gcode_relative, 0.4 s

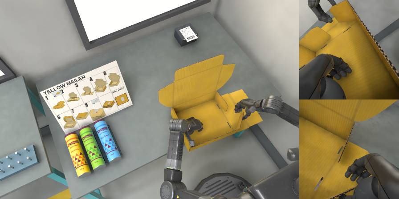R 415 -184 839, -14 29 -95, 99 -3 -15, 36, tips 14 21 125, 21 71 125, 3 72 126, -13 72 121, -27 73 109. L 449 91 798, 0 1 -100, -4 100 1, 60, tips 15 -9 124, 21 -85 126, 4 -84 126, -13 -84 122, -28 -87 109. Base. Camera 94 471 2112, 44 -17 -88, -43 -90 -4

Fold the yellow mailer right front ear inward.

T1 G91 G1 X19.5 Y76.0 Z1.8 A-4.6 B0.5 C0.1 S33.0
T1 M100 (thumb) 0.5 1.7 -1.0
T2 G91 G1 X0.7 Y0.6 Z-0.5 A0.0 B0.0 C0.0 S63.8
T2 M100 (index) 0.4 1.3 -1.5
